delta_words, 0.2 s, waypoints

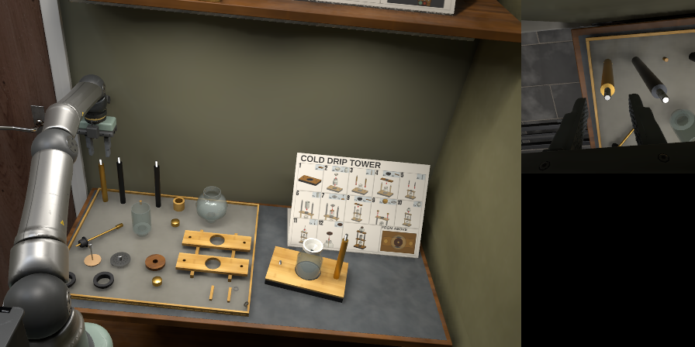R -432 923 1332, 0 100 0, 100 0 -5, 41. Base. Camera 1910, 5 59 81, 100 -8 0

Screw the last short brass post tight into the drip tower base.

R down 5 tipaway 0 open 3 B500499500
